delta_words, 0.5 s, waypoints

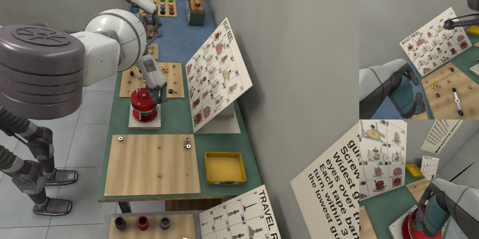R -42 623 593, 0 100 0, 52 0 -86, 6, tips 24 39 132, 27 76 134, 9 55 88. L -102 540 903, 0 100 -1, -100 0 -7, 13, tips 24 -35 134, 26 -81 135, 9 -54 93. Base. Camera 728, 6 78 62, 100 -8 0

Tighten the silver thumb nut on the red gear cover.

R up 2 near 1 ccw 22 close 1t500501501i500501501m500500503 L up 1 near 1 tipaway 0 open 1t500501500i500499500m500500499 B500500500
